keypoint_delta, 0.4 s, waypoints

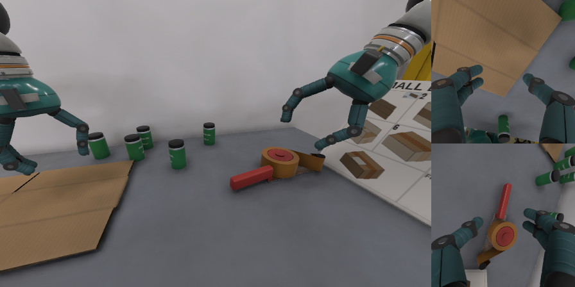R 183 108 290, -51 85 14, -61 -47 64, 66, tips 0 -42 145, 12 41 147, -12 41 147. L -323 157 263, 6 100 1, 76 -5 64, 65, tips 0 42 145, 12 -41 146, -12 -41 146. Base. Head 0 26. Camera 1069, 0 44 90, 100 0 0

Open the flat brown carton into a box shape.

R397528512560513526508523472t500500500i500500500 L440509541466487565529509511t500500500i500499500m500500500
